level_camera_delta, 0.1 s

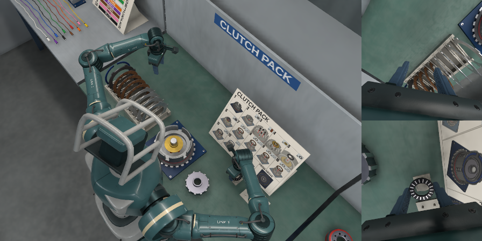R 243 1410 494, 1 100 0, 78 0 63, 53. L -116 1245 986, 0 100 0, -36 0 -93, 58. Base. Camera 2328, -1 88 48, 100 1 0

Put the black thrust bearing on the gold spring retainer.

R464472519500500500490 L500500500 B500500500
